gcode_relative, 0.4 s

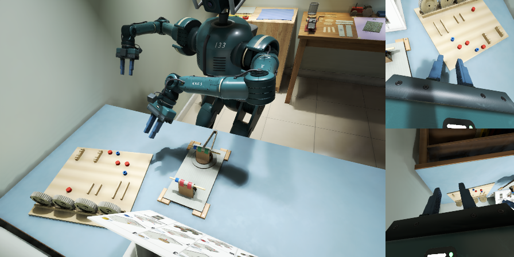R 359 -382 164, 53 28 -80, -48 88 -1, 39. L 546 71 150, 70 -7 -71, -10 -99 0, 28. Base. Camera 805 630 712, -47 -55 -69, -70 70 -9

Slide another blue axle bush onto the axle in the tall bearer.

T2 G91 G1 X48.6 Y-9.0 Z-31.7
